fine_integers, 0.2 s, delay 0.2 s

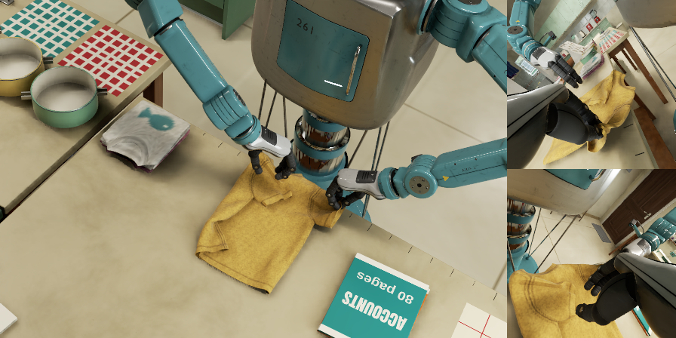R 354 29 884, 0 1 -100, -52 85 1, 26, tips 15 26 124, 21 67 125, 4 68 125. L 308 185 847, 6 -21 -98, -28 93 -21, 0, tips 15 -40 125, 22 -49 125, 5 -48 125. Base. Camera 1328 477 2166, -57 -29 -77, -54 84 9
35356,2903,88362,-8529,30214,118,2634,1532,2632,12447,2127,6747,12527,406,6784,12547,30830,18541,84717,-4524,30585,-3317,0,1458,-3972,12522,2161,-4858,12512,513,-4788,12473,0,0,0

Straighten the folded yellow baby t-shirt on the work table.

38142,1802,88561,-6505,30781,723,2627,1516,2572,12470,2101,6779,12544,421,6863,12528,30820,16699,86475,-4055,30871,-2450,0,1966,-7486,10775,1805,-2653,11359,480,-3837,11917,-1,1,0
